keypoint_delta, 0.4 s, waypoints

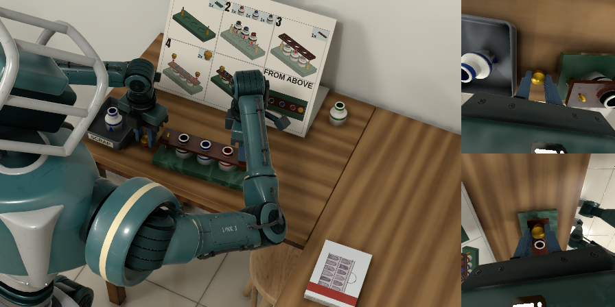R 56 1324 1157, -1 100 0, -21 0 -98, 26. L -181 1387 1247, 0 100 0, 85 0 -52, 26. Base. Camera 1412, 1 76 65, 100 -2 0

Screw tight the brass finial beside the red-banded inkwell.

R500500499517500488484500514 L500500500496500503503500498 B500500500
